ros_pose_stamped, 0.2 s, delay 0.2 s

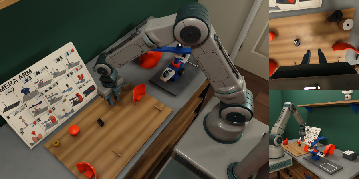R 500 207 120, -7 -2 -100, -4 -100 2, 26. Base. Camera 50 613 946, 39 -49 -78, -78 -63 0
pose: {position: {x: 0.4999, y: 0.2070, z: 0.1196}, orientation: {x: 0.999, y: -0.020, z: -0.033, w: 0.010}}
gripper: {position: 0.0258}
base: {forward: 0.0000, left: 0.0000, turn_left: 0.000}

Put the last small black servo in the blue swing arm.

pose: {position: {x: 0.5135, y: 0.2840, z: 0.0874}, orientation: {x: 0.999, y: -0.046, z: -0.006, w: 0.001}}
base: {forward: -0.0001, left: -0.0001, turn_left: 0.000}
